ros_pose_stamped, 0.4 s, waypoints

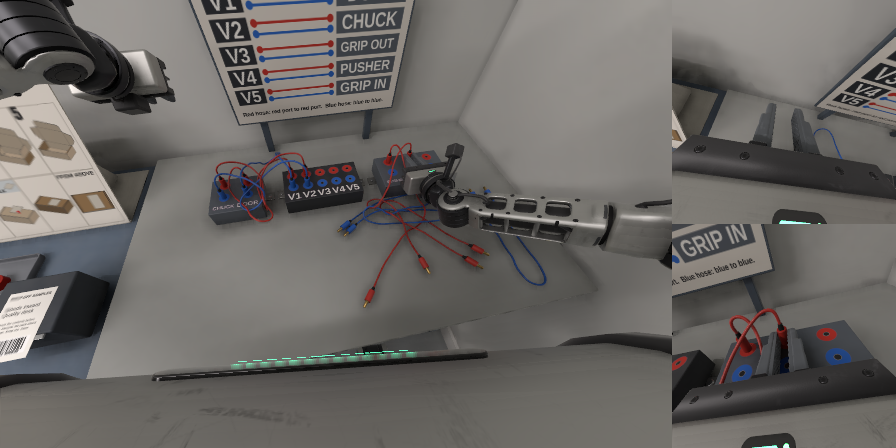R 562 -226 57, 96 14 -23, 14 -99 0, 12. L 555 300 240, 75 13 -64, 17 -98 0, 23. Base. Head -3 57. Camera 110 -4 462, 54 -3 -84, -6 -100 0
right_pose: {position: {x: 0.5621, y: -0.2264, z: 0.0575}, orientation: {x: -0.781, y: -0.056, z: -0.620, w: 0.042}}
right_gripper: {position: 0.0117}
left_pose: {position: {x: 0.5550, y: 0.3001, z: 0.2397}, orientation: {x: -0.903, y: -0.079, z: -0.420, w: 0.036}}
left_gripper: {position: 0.0227}
base: {forward: 0.0000, left: 0.0000, turn_left: 0.000}
head: {pan: -0.059, tilt: 1.001}

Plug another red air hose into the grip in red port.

right_pose: {position: {x: 0.5610, y: -0.2264, z: 0.0575}, orientation: {x: -0.781, y: -0.056, z: -0.621, w: 0.042}}
right_gripper: {position: 0.0300}
left_pose: {position: {x: 0.5546, y: 0.3002, z: 0.2396}, orientation: {x: -0.903, y: -0.079, z: -0.420, w: 0.036}}
head: {pan: -0.057, tilt: 0.998}
